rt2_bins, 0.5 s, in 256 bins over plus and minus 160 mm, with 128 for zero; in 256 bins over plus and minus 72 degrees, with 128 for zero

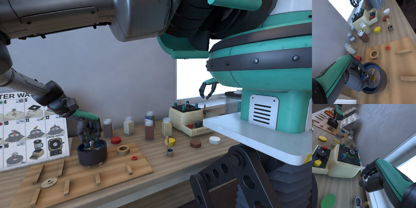R 539 -271 150, 12 24 -96, 42 87 26, 10, tips 15 35 124, 21 59 125, 4 60 125, -12 60 122, -27 62 109. L 368 403 80, 0 1 -100, -53 85 1, 13, tips 16 -27 124, 15 -67 125, 6 -43 74, -10 -40 66, -22 -39 59. Base. Camera -214 372 343, 90 -37 -24, -38 -92 -3

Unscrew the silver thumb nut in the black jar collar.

0 128 128 128 128 128 128 229 128 128 128 128 128 128 128 128 128 128 128 128 128 128 128 127 128 128 128 128 128 242 127 125 128 128 135 128 128 128 128 128 128 128 128 128 128 128 128 128
